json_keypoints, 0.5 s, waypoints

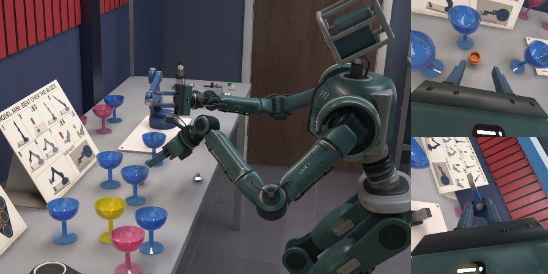R 695 -108 177, 81 57 12, -1 -20 98, 29. L 614 225 86, 77 -13 -62, -16 -99 1, 60. Base. Camera 156 1937 798, 17 -93 -34, -98 -18 2
{"right": {"points": [597.4, -176.2, 162.7, 695.2, -103.1, 153.4, 694.7, -112.6, 201.4]}, "left": {"points": [521.2, 240.5, 160.9, 607.3, 185.6, 86.4, 619.8, 264.1, 85.4]}, "base": [0.0, 0.0, 0.000]}

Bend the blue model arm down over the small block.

{"right": {"points": [597.6, -192.1, 139.6, 696.2, -123.6, 130.3, 696.0, -123.4, 150.3]}, "left": {"points": [521.7, 240.2, 160.8, 607.8, 185.3, 86.3, 620.3, 263.8, 85.2]}, "base": [-0.1, 0.2, 0.000]}
